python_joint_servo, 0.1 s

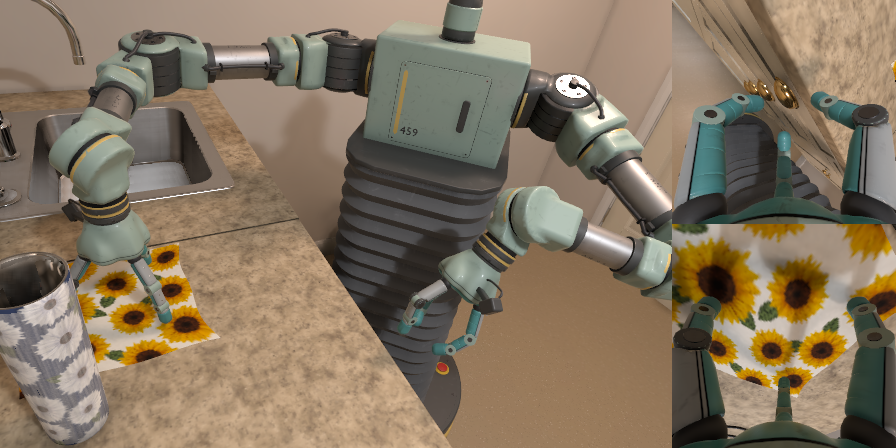R joints 94 50 -101 79 -116 99 39, 559 -367 22, 0 1 -100, -76 66 1, 142, tips 0 -82 147, 71 41 147, -71 41 147. L joints 64 44 -74 136 -154 89 16, 437 82 18, 39 -41 -82, 57 -60 57, 58, tips 0 42 146, 29 -17 145, -29 -17 145. Torso joints 369. Camera 947 63 547, -79 -22 -58, -33 94 10
right.servo_j([1.635, 0.866, -1.754, 1.378, -2.031, 1.734, 0.686])
right.gripper.move(0.142)
right.move_thumb(0.000, -0.082, 0.147)
right.move_index(0.071, 0.041, 0.147)
right.move_middle(-0.071, 0.041, 0.147)
left.servo_j([1.125, 0.772, -1.293, 2.368, -2.686, 1.561, 0.274])
left.gripper.move(0.058)
left.move_thumb(0.000, 0.042, 0.146)
left.move_index(0.029, -0.017, 0.145)
left.move_middle(-0.029, -0.017, 0.145)
torso.move(0.369)

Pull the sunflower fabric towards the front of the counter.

right.servo_j([1.628, 0.866, -1.753, 1.378, -2.032, 1.727, 0.689])
left.servo_j([1.100, 0.783, -1.294, 2.373, -2.714, 1.545, 0.290])
left.gripper.move(0.067)
left.move_thumb(0.000, 0.043, 0.147)
left.move_index(0.037, -0.021, 0.147)
left.move_middle(-0.037, -0.021, 0.147)
